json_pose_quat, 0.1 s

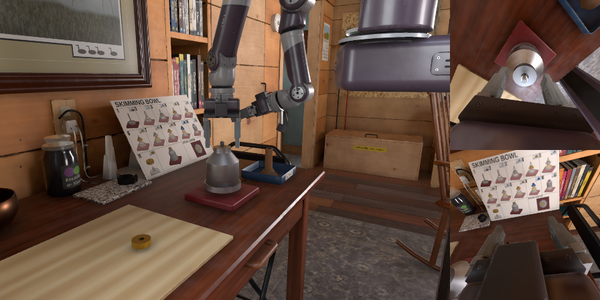R 513 -189 971, 93 0 -37, 0 -100 0, 94. L 453 37 923, 0 0 -100, -89 -47 0, 72. Base. Camera 12 752 1103, 50 -83 -23, -86 -52 -1
{"right": {"position": [0.513, -0.189, 0.971], "rotation": [0.001, -0.829, 0.003, -0.559], "gripper": 0.094}, "left": {"position": [0.453, 0.037, 0.923], "rotation": [0.000, 0.856, -0.517, 0.000], "gripper": 0.072}, "base": [0.000, 0.000, 0.000]}

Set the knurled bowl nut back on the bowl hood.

{"right": {"rotation": [0.000, -0.829, 0.002, -0.559]}, "left": {"position": [0.453, 0.058, 0.939], "rotation": [0.001, 0.856, -0.517, -0.001], "gripper": 0.075}}
